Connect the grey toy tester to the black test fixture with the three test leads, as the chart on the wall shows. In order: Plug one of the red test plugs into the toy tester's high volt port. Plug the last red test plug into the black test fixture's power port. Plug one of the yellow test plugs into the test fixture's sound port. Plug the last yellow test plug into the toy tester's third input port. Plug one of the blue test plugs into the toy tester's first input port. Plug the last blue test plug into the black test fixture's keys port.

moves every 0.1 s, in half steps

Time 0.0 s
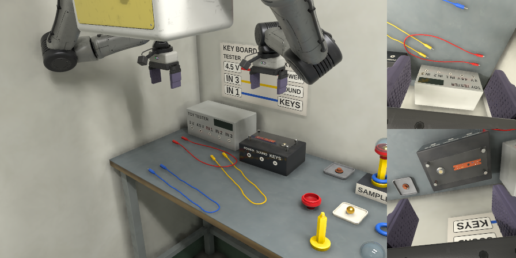C522 R556592538499600501430499571094e566548457 L471585546499600500430500572094e391548530

hold
R508502482
R518502454
R527506425
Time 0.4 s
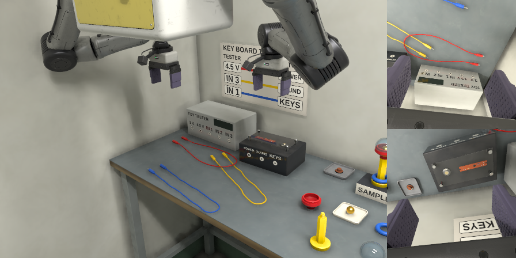C522 R558593532499600501430499571094e569551453 L471585547499600500430500572094e391548530

R532506407
R535508399
R538508396
R538508396
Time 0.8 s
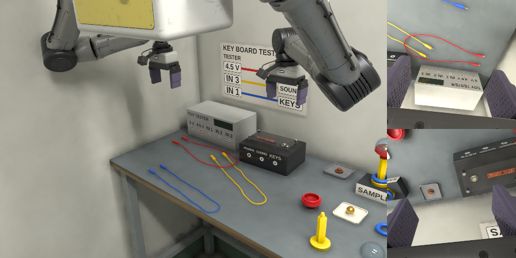C522 R566594510499600501430498571094e578557432 L471585546499600500430500572094e391548530

R537508397e538508399
R538508399e537500400
R541504399
R539504400
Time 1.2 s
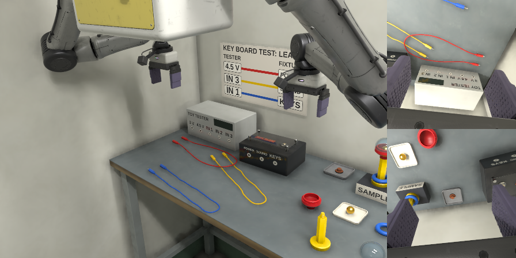C522 R575595489499600501430498571094e585558410 L471585546499600500430500572094e391548530

R538504402
R532504415
R523502436
R515502463
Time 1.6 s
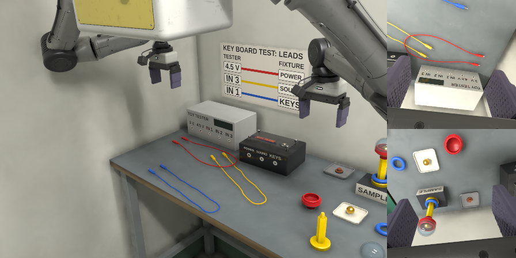C522 R581596472499600501430499571094e589555392 L471585546499600500430500572094e391548530

hold
hold
hold
hold
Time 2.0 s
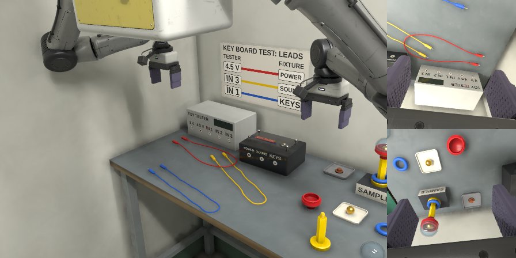C522 R581596472499600501430499571094e589554390 L471585546499600500430500571094e391548530

R500506500 L500506500
R500518500e503516500 L500520500e500518500
R499534499e503534500 L500534500e500536500
R499540499e503542500 L499540499e500544500
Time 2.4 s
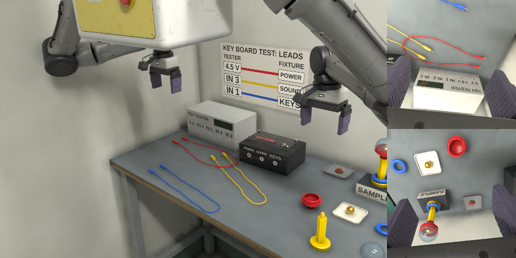C522 R581601471499600501430499571094e589558390 L471590546499600500430500572094e391552530

R500534500e503538500 L500534500e500538500
R501522501e500524500 L500522500e501524501
hold
hold
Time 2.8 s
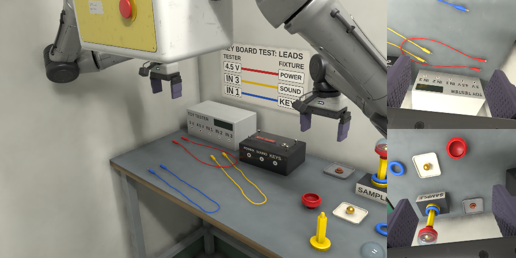C522 R581605472499600501430499571094e590563390 L471593546499600500430500571094e391558530

hold
L500502500
hold
L500508506500494500460
L502522517500484500460
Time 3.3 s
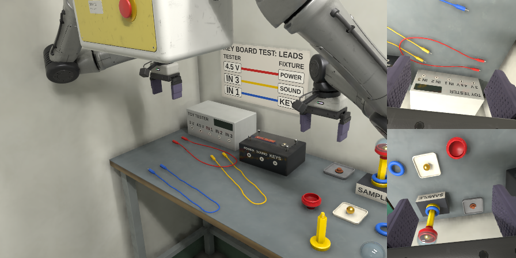C522 R581605472499600501430499571094e590563390 L471595547499600500428500569094e391558530

L503536527500476500460
L504546537500468500460
L503552543500462500465
L502552544500462500500
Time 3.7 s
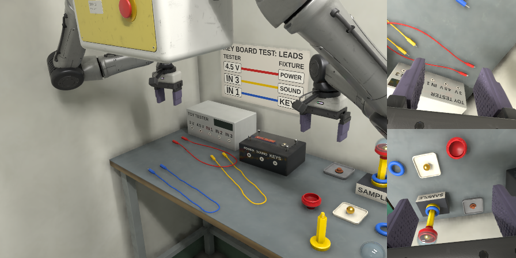C522 R581605471499600501430499571094e590563390 L472605556499600499413500550058e395563527

L503552543501462499500
L502552544503462500500
L502552544501462501500
L501554543500462500500
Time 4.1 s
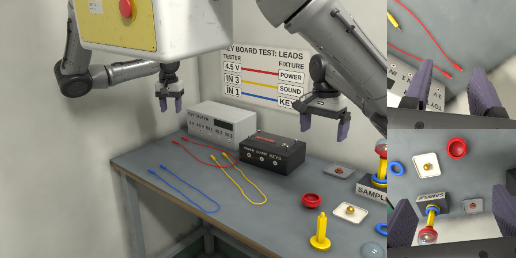C522 R581605471499600501430499571094e590563390 L472616565499600499403499523046e400568524

L501554543501462499500
L502554541501462499500
L505554541500462500500
L505554541500462500500
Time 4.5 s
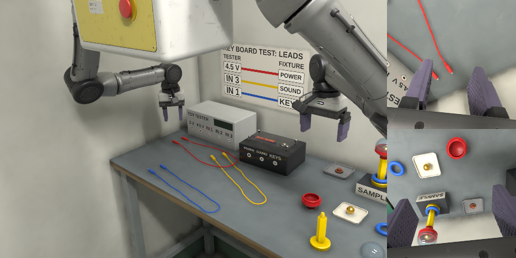C522 R581605471499600501430499571094e590563390 L473628574500600499400500495046e409573522

L503554543501462501500
L502556544503462500500
L503554543503462500500
L503554543500462500500
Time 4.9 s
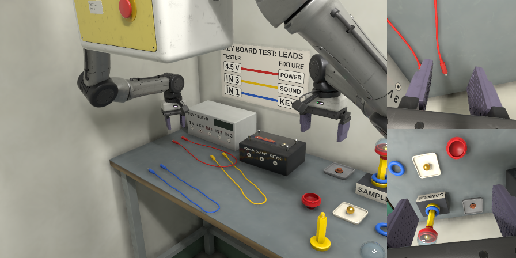C522 R581605471499600501430499571094e590563390 L473640584499600499406499467046e419577523

L503554543500462500500
L503552543501462499500
L501546537503466500500
L500534530501474501500
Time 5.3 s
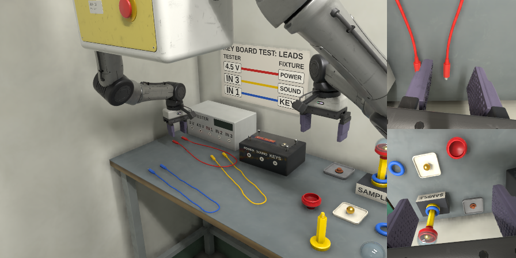C522 R581605471499600501430499571094e590563390 L473651592500600499418499443046e431578526

L500520518500486500500
L501508507500494500500
hold
hold
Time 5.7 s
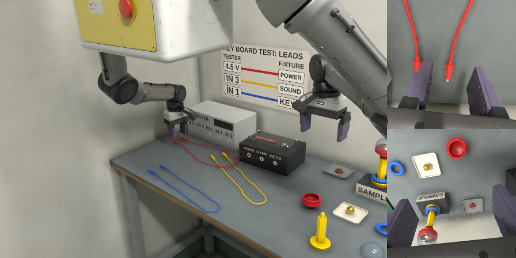C522 R581605471499600501430499571094e590563390 L474653594500600499420499440046e434577528

hold
L498518504511496506476
L495536507519490512500
L496542501518490514500
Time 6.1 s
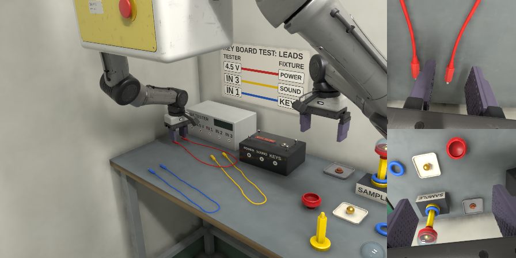C522 R581605471499600501430499571094e590563390 L473658594494600507423500436035e436578527

L497534500514496512500
L497524503510498508500
L500518503
L501512501
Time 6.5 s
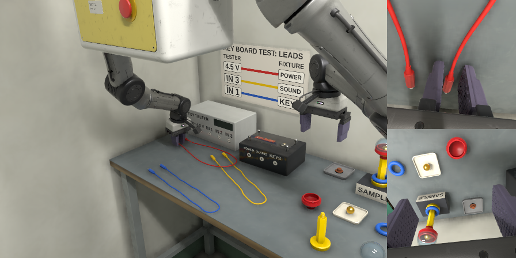C522 R581605471499600501430499571094e590563390 L473663595489599512424500435022e440578527

L501508499
L499506499
L500504500
L500504500500500500478
hold
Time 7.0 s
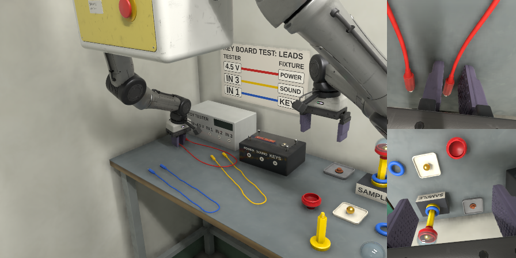C522 R581605472499600501430499571094e590563390 L473663595489599512424500435022e441578527

hold
hold
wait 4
L500502500
L500498500
